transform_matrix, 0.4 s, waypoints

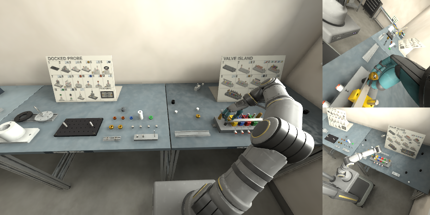R 412 -211 84, 0 0 -100, 5 100 0, 20, tips 13 21 104, 18 54 106, 3 54 106. Base. Camera 22 156 552, 72 -2 -70, -3 -100 0
matrix: -0.999 0.047 0.001 0.412 0.047 0.999 0.005 -0.211 0.000 0.005 -1.000 0.084; gripper: 0.020; thumb: 0.013 0.021 0.104; index: 0.018 0.054 0.106; middle: 0.003 0.054 0.106
base: 0.000 0.000 0.000

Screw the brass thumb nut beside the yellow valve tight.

matrix: -0.553 0.833 0.002 0.414 0.833 0.553 0.001 -0.211 -0.001 0.002 -1.000 0.084; gripper: 0.004; thumb: 0.014 0.032 0.102; index: 0.018 0.049 0.104; middle: 0.004 0.051 0.104
